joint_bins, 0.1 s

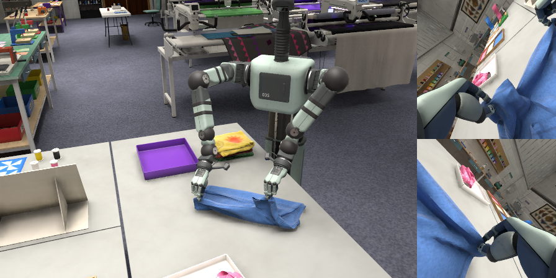R joints 101 10 23 89 7 39 -22, 608 -122 58, 27 4 -96, 95 12 28, 0, tips 13 33 103, 14 46 103, 5 38 53, -8 36 47. L joints 115 18 26 108 17 41 -22, 563 150 123, 24 3 -97, -96 14 -23, 0, tips 12 -33 103, 14 -47 104, 6 -38 52, -9 -36 47. Torso joints 799. Base. Camera 1613 496 893, -78 -44 -44, -48 88 -3

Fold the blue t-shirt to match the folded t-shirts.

128 128 126 132 124 134 127 0 128 128 128 128 128 128 128 128 128 128 128 128 126 127 130 134 135 139 137 0 128 128 128 128 128 128 128 128 128 128 128 128 128 128 128 128
